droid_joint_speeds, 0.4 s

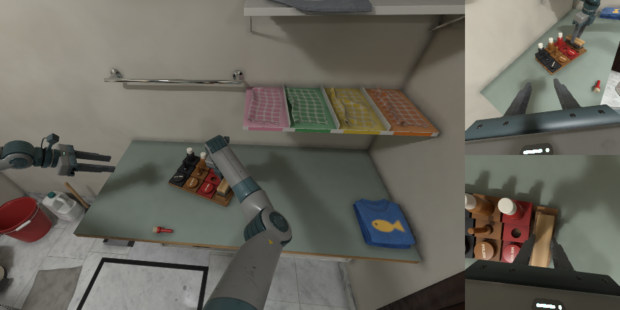R joints 63 10 -64 70 47 -91 55, 747 -48 68, 21 -2 -98, -8 -100 1, 41. L joints 35 87 -48 125 76 -30 5, 561 380 220, 63 -43 -65, -57 -82 0, 60. Torso joints 721. Base. Camera 194 -301 834, 66 26 -71, 35 -94 -3

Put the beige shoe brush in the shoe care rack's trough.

[-0.01, -0.02, 0.00, -0.05, -0.01, 0.03, -0.02, 0.76, 0.00, 0.00, 0.00, 0.00, 0.00, 0.00, 0.00, 0.53, 0.000, 0.000, 0.000, 0.000]
